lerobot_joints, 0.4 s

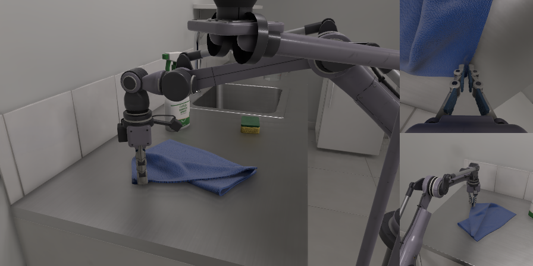R joints -47 50 105 0 90 -29, 419 454 21, 1 0 -100, -97 24 -1, 6. Camera -218 620 405, 82 -42 -38, -45 -89 1
{"j1.pos": -47.4, "j2.pos": 49.8, "j3.pos": 104.8, "j4.pos": -0.2, "j5.pos": 89.7, "j6.pos": -28.9, "grip.pos": 6}

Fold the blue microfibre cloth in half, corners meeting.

{"j1.pos": -46.6, "j2.pos": 48.3, "j3.pos": 101.9, "j4.pos": -0.3, "j5.pos": 88.6, "j6.pos": -22.1, "grip.pos": 6}
